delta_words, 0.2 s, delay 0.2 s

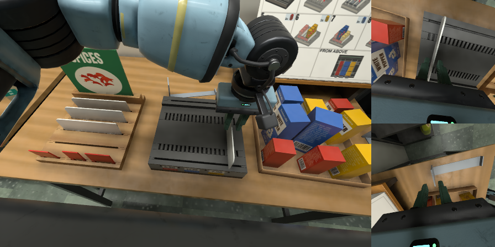R 607 320 266, 0 100 0, -10 0 -100, 26. L 123 339 237, 1 100 1, -99 1 10, 20. Base. Camera 1272, 0 81 58, 100 0 0

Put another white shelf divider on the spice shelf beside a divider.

R right 0 L up 17 tipaway 0 B500500500
